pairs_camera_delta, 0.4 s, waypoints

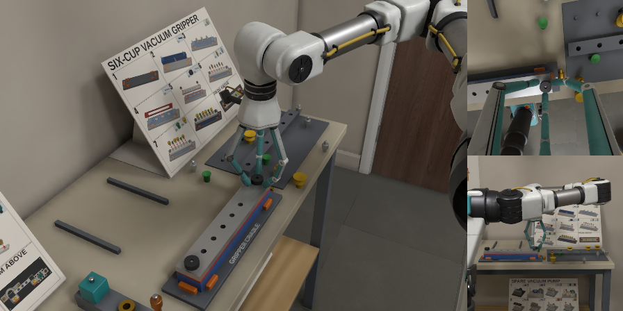R 49 49 944, 0 80 60, 92 -23 31, 29, tips 0 -21 200, 18 11 200, -18 10 199. Base. Camera 659, -2 -81 -59

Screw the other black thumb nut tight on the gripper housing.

position x=+0 y=+0 z=+0 rotation rx=+0.3 ry=+16.7 rz=+12.4 grip=-20 thumb thumb_x=+0 thumb_y=+4 thumb_z=+0 index index_x=-3 index_y=-2 index_z=+0 middle middle_x=+5 middle_y=-3 middle_z=+0 | base forward=+0 left=+0 turn_left=+0.0
